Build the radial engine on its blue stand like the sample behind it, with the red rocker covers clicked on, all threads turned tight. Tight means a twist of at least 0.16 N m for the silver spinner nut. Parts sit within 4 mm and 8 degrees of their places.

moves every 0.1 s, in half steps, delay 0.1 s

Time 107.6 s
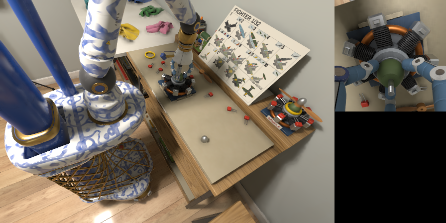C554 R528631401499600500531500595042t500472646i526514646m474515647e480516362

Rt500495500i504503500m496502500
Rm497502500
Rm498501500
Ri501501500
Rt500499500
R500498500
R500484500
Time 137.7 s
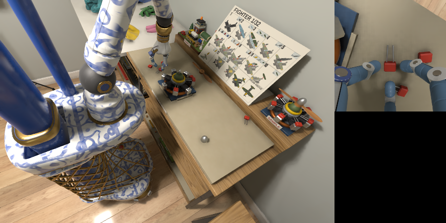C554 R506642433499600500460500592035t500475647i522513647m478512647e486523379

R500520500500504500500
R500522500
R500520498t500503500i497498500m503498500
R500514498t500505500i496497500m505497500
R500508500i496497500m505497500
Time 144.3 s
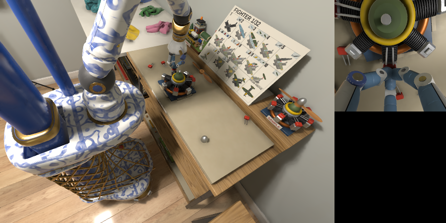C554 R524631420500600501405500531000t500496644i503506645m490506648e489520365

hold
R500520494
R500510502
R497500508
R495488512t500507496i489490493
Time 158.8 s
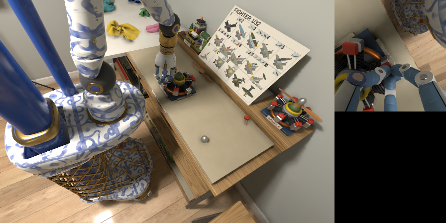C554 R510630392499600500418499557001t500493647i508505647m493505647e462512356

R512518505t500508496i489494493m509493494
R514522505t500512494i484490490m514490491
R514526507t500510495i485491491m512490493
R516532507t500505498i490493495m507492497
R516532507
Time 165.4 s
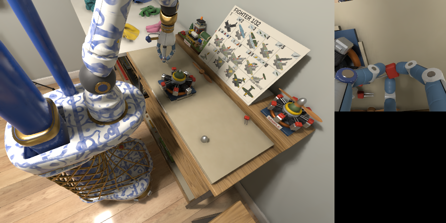C554 R511628429500600500514500599018t500483646i516509647m486508646e481518370

R500502412498470500500
R501516436498482500500
R499522460498492502500
R501514482
R500504494500498500500
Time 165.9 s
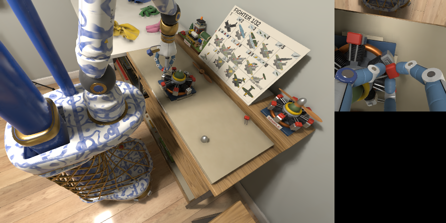C554 R511629409499600500491500600018t500483646i516509646m486508646e472514361

hold
hold
R502500500500490500500
R502502500500480500500
R504502498500476500500
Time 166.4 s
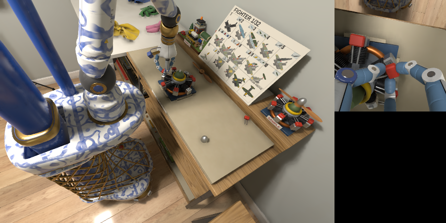C554 R511630409499600500487500599018t500483646i516509646m486508646e472514361

R504502498498478500500
R502508498498486500500
R500514500
R500516500
R500514500
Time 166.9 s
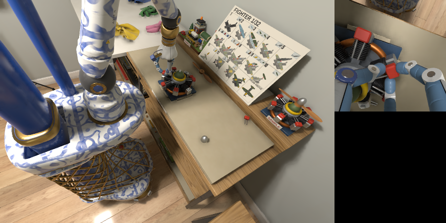C554 R511632408499600499472501596018t500483646i516509646m486508646e475514361

hold
hold
hold
hold
R500494500
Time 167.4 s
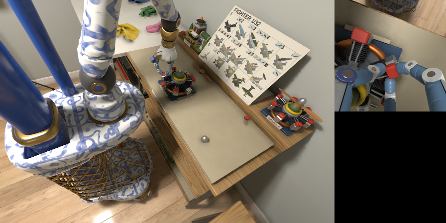C554 R511633409499600499472501596018t500483646i516509646m486508646e476515362

R500488500
R500486500
R500486500
R500490500
hold
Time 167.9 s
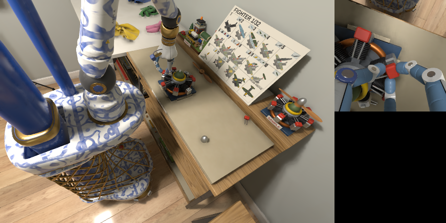C554 R511630409500600499472501596018t500483646i516509646m486508646e474514361

hold
hold
R502506500t500507497i489492494m510496495
R502514500502500500500
R500516500
R500512500
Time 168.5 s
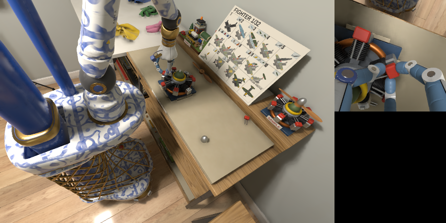C554 R512632409499600500472500596018t500483646i516508646m487508646e475515361

hold
R500504498
hold
hold
Rt500506498i491494496m506497497
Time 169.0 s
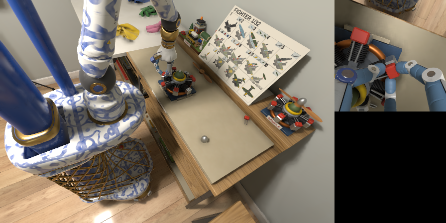C554 R511633409499600500472500596018t500483646i517508646m487508646e476515361

Rt500502499i497498499m502499499
Rt500499500i501500500m499500500
Rt500499500i501500500m499501500
Rt500498500i501501500m499501500
Rt500498500i501501500m499501500
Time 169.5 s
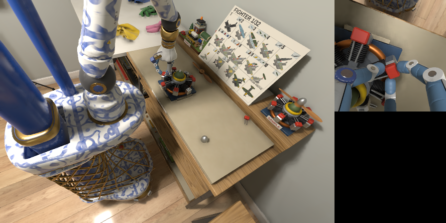C554 R511634409499600500472500596022t500482646i518509647m485509646e476515361

hold
hold
R500498500m498501500
R500490500t500499500
R500482500t500501501i496499500m501499501
R494482502t500504501i494498500m503498501
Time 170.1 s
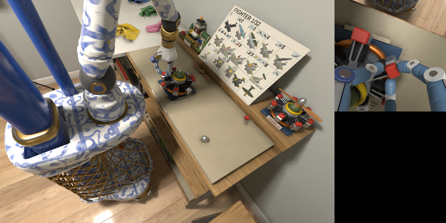C554 R512633409499600500472500596025t500480646i519510647m483510646e475515361

R490484503
R488490503t500506500i495497500m505497500
R490496503t500506500i495497500m505497500
Rt500506500i495497500m505497500
R498502500t500506499i494497499m505497499
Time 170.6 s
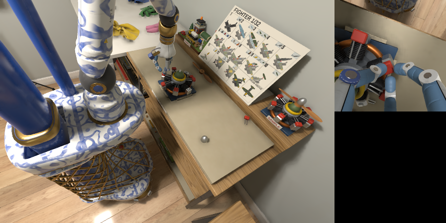C554 R509629409500600500472500596012t500486647i512507647m488507647e471514361

R500504498t500506499i494496499m505497499
R504506498t500505500i495497500m505497500
R508510499t500503500i498498500m503498500
R510512497t500504498i494496496m505497497
R510518495t500508496i488493493m510493494
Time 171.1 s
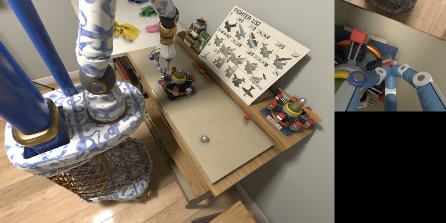C554 R510630409499600500472500596000t500493647i507505648m494505647e473514361

R513522493t500510495i485491491m512491493
R517526493t500505497i489493494m507493496
R519530493t500505498
R519530493
R517530493
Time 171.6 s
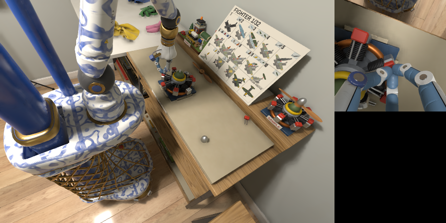C554 R511631409499600500472499596000t500496645i510506648m497506646e475514361

Rt500503499i485490492
Rt500503499i482488491m504489497
R513520493t500503499i480486489m504488497
Rt500504498i478485488m505487496
R510518495t500505498i477484487m506486495
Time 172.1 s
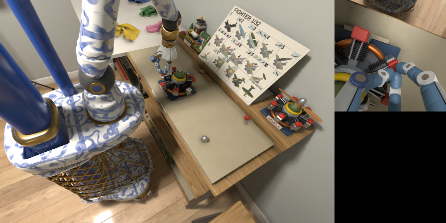C554 R511632409498600501472499596003t500499644i514511651m501510644e476515361

R504510496t500505497i476484486m507486494
R498500500t500506496m507486493
R492490501m508486493
R490482503t500504498i485489491m504490496
R492484501t500504498i488494493m504492496
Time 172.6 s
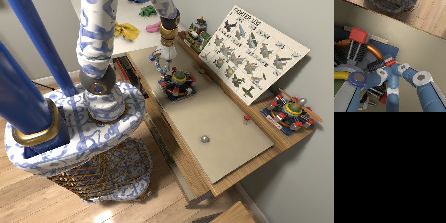C554 R510631409499600500472500596000t500495646i509503648m498506646e473514361

R498488502t500505498m506493496
R502490500t500500499i493498495m500496498
R500490500t500489500i504505497m490502500
R500490500t500482500i512509498m483506500
R502492500t500483501i513509500m483507501
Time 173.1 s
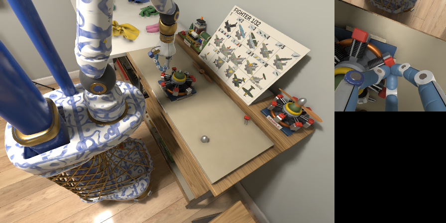C554 R509627409499600500472500596005t500489646i509505646m493506645e470513360

Rm489505501
R500498500
hold
hold
R502496500500506500500
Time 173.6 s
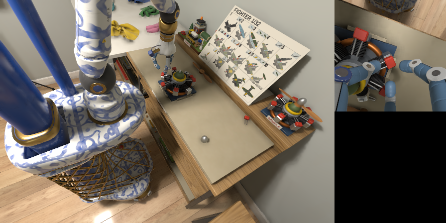C554 R509627409499600500472500596034t500475647i522512647m479512646e469513360

R502494502500512500500
R502502502500522500500
R502510502500530500500
R502508500500522500500
hold
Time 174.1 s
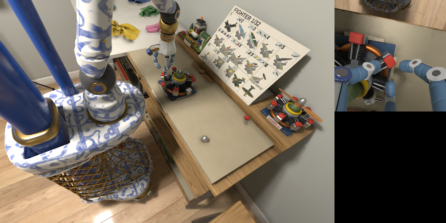C554 R510627410499600500489500599034t500475647i522512647m479512647e470513360

hold
hold
R498506500497498492500
R494512500493496483500
R492514501491496479500
R494514500491496479500
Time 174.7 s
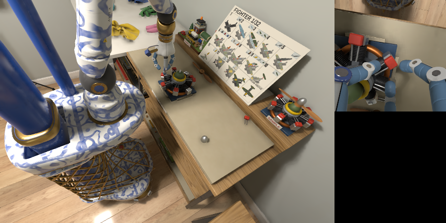C554 R510628409504600498490502599034t500475647i522512647m479512647e469513361

R494514500491496479500
R494512500491496481500
R498512500495498488500
R502514498t500503500i497498500m502499500
R504514498t500506500i495497500m504498500
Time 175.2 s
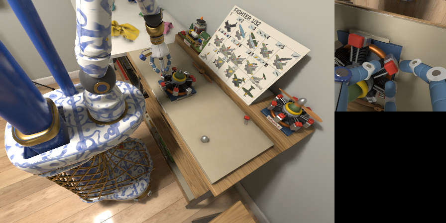C554 R509632409523597491487512598034t500475647i522512647m479512647e469514364

R504514498i495497500
Rt500506500i495497500m504498500
Rt500506500i495497500m504497500
Rt500506500i495497500m504497500
Rt500502499i498499499m501499499
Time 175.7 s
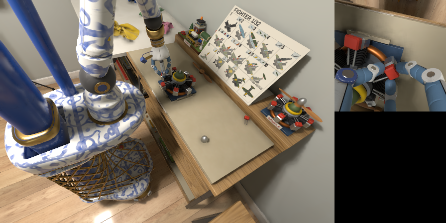C554 R509635409523597491488513598021t500482647i516509647m483510647e471514365

Rt500505497i493496496m505497497
Rt500508496i489493494m510495495
Rt500510495i488492493m512494494
hold
R500500502500502500500t500509496
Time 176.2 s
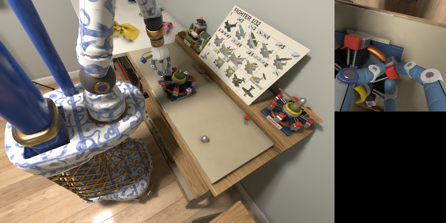C554 R509635409523597491488513598019t500484647i515509647m484509646e471514365

R500500502500504500500
R502498502500506500500
R502498504
R500498504500504500500
R502498500502502504500
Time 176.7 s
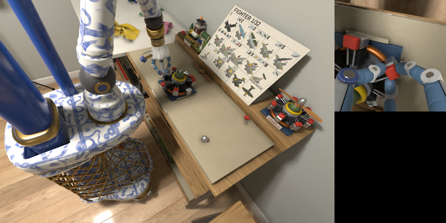C554 R510635409522597490491513599018t500484647i515509647m485509646e472514366

R502498498503500508500
R504498498503500510500
R504498498505500510500
R504498496505500512500
R504498496507500515500
